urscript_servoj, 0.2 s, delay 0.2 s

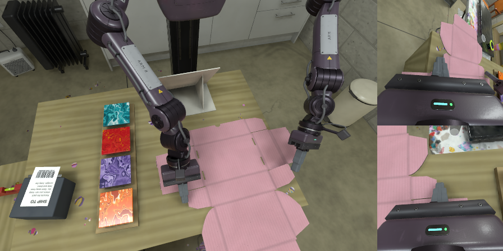R joints 89 18 -121 51 -33 -10 -50, 777 -184 16, 65 -2 -76, 0 -100 2, 0. L joints 85 34 -110 59 -18 7 -42, 770 190 48, 66 -37 -65, 3 -85 52, 0. Torso joints 689. Base. Camera 889 -203 668, -49 12 -86, 22 97 1
servoj([1.5447, 0.3119, -2.1085, 0.8959, -0.5825, -0.1661, -0.8714]) # right
rq_move(255) # right
servoj([1.4773, 0.5979, -1.9184, 1.0353, -0.3177, 0.1157, -0.7413]) # left
rq_move(255) # left
set_torso([0.689])
set_base([0.000, 0.000, 0.0000])

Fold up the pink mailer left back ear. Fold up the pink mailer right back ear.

servoj([1.5377, 0.3106, -2.1062, 0.8911, -0.5698, -0.1492, -0.8778]) # right
rq_move(254) # right
servoj([1.5829, 0.4414, -1.9710, 1.0466, -0.5160, -0.0495, -0.7420]) # left
rq_move(243) # left
set_base([0.000, 0.000, -0.0009])
